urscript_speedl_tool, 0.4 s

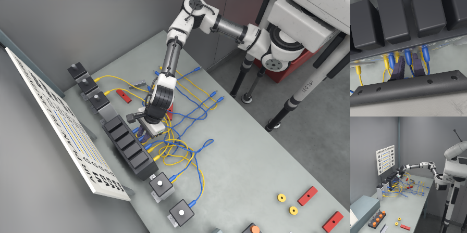R -155 842 271, -41 86 -31, -61 0 79, 21. Base. Camera 1846, -3 92 39, 100 3 0

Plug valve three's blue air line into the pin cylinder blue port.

speedl(in_tool([0.003, 0.000, -0.045, 0.00, 0.00, 0.00]), a=5)
rq_move(195)
set_base([0.000, 0.000, 0.000])
